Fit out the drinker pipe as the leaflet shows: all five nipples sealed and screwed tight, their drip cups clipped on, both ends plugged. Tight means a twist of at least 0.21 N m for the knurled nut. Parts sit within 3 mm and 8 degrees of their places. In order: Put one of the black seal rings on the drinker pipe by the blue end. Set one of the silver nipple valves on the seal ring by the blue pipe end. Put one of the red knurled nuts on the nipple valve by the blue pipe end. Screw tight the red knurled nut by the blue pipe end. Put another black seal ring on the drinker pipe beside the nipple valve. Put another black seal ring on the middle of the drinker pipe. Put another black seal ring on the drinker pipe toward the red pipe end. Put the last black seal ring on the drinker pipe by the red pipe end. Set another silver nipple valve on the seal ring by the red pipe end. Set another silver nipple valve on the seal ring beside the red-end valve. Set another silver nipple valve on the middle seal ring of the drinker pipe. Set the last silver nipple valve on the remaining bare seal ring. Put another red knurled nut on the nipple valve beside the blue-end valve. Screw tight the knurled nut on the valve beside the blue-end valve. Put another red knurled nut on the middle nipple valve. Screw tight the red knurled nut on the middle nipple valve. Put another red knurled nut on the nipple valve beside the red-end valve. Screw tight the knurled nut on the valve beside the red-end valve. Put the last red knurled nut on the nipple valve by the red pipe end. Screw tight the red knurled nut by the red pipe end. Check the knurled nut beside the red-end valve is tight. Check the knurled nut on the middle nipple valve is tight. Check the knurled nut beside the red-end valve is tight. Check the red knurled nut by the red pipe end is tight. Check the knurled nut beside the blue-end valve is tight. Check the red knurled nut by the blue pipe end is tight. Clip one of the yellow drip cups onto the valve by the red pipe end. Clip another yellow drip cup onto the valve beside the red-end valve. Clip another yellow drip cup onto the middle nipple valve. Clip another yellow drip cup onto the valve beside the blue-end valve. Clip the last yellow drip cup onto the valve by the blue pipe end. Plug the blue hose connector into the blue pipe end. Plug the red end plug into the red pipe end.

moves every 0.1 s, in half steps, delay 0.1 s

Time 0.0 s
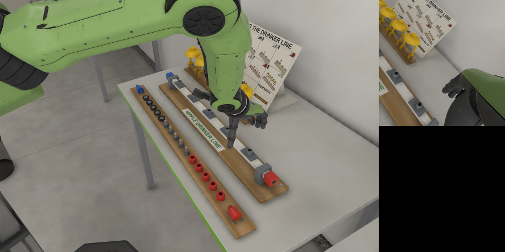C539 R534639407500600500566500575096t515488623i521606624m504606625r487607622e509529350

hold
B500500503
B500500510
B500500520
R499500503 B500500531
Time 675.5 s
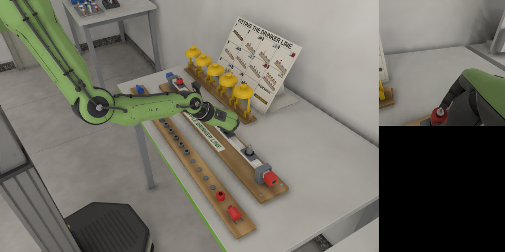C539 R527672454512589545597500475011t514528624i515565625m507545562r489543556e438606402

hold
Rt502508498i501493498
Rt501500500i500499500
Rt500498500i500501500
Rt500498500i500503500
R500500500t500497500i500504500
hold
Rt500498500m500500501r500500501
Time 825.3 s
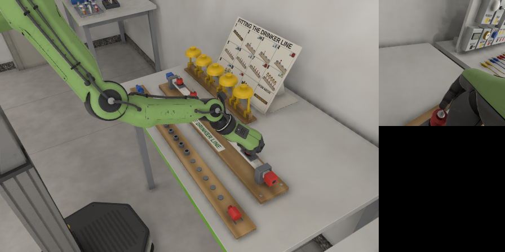C539 R543672426515595529589500455020t515522625i515570625m506544570r490540563e450599396

R503498503473478513500m500500502
R503498503474476510500r500500501
R503500503477472507500
R501500504478470505500
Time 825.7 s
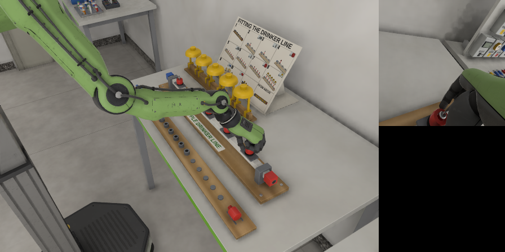C539 R543672426503599512595501469019t515523625i515570625m506543574r490540566e454598401

R499498504478470505500
R499498504480470504500
R500500506480470502500
R497502505482470501500
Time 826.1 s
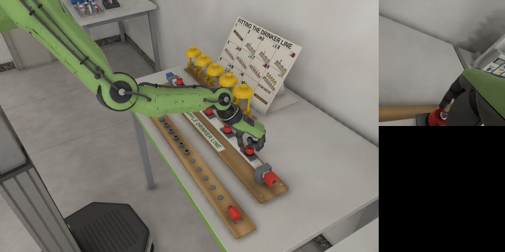C539 R543672426499600496600500490019t515523625i515570625m506543574r490540566e455598403

R497500505481470500500
R497500503482468497500
R497500503482468497500
R497502503482468497500
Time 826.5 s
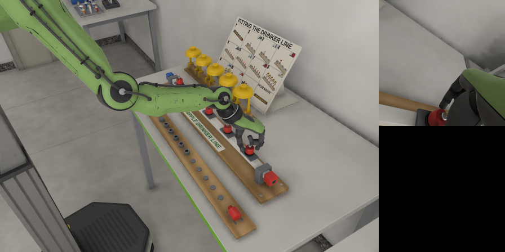C539 R543672426502599483599500512019t515523625i515570625m506543574r490540566e455598403

R499500504482468495500
R499502503484468495500
R497500503483470493500
R496500501483470493500
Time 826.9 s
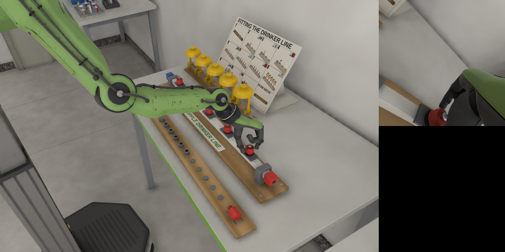C539 R543672426510595472594500534019t515523625i515570625m506543574r490540566e453599403

R496502501482468491500
R497502503484468490500
R497502503484470490500
R496502501484470488500
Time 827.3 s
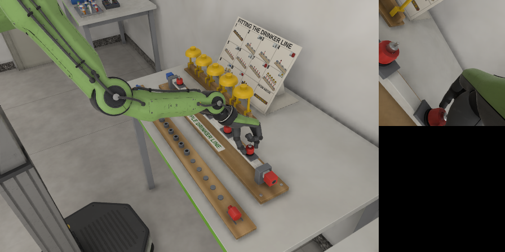C539 R543672426523591464584500555019t515523625i515570625m506543574r490540566e451600401

R494502502486470488500
R494502500486472488500
R496502499488474487500
R496502499493482490500
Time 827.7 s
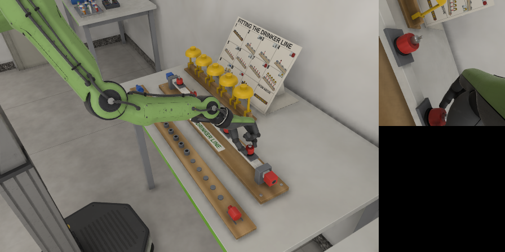C539 R543672426538584461571501571019t515523625i515570625m506543574r490540566e448601399

R498502501496490495500
hold
hold
hold
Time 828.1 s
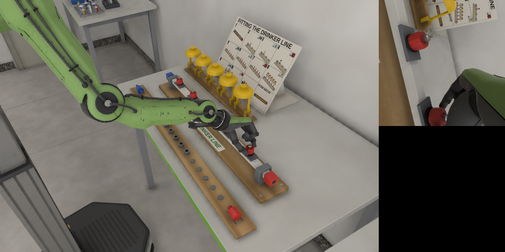C539 R543672426545580462564501577019t515523625i515570625m506543574r490540566e446602397

Rt500506500i500496500
hold
Rt500505500i500495500
Rt500500499i500495500
